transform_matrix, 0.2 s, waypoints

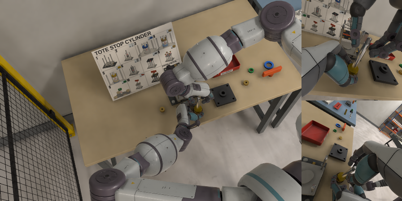R 597 64 141, 0 0 -100, -44 -90 0, 27, tips 21 34 153, 34 81 154, 9 81 155. L 597 69 34, 3 -76 -65, -100 -4 0, 22, tips 21 -28 153, 23 -84 155, 9 -56 79. Base. Camera 121 445 1350, 44 -14 -89, -52 -85 -12
right matrix: 0.897 -0.442 -0.001 0.597 -0.442 -0.897 0.003 0.064 -0.002 -0.002 -1.000 0.141; gripper: 0.027; thumb: 0.021 0.034 0.153; index: 0.034 0.081 0.154; middle: 0.009 0.081 0.155
left matrix: 0.025 -0.999 0.029 0.597 -0.651 -0.038 -0.758 0.069 0.759 0.000 -0.651 0.034; gripper: 0.022; thumb: 0.021 -0.028 0.153; index: 0.023 -0.084 0.155; middle: 0.009 -0.056 0.079
base: 0.000 0.000 0.000

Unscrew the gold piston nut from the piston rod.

right matrix: 0.897 -0.442 -0.001 0.597 -0.442 -0.897 0.003 0.064 -0.002 -0.002 -1.000 0.140; gripper: 0.019; thumb: 0.021 0.038 0.153; index: 0.034 0.077 0.154; middle: 0.009 0.076 0.155
left matrix: 0.025 -0.999 0.029 0.597 -0.651 -0.038 -0.758 0.069 0.759 0.000 -0.652 0.033; gripper: 0.007; thumb: 0.022 -0.051 0.147; index: 0.026 -0.062 0.148; middle: 0.009 -0.055 0.080
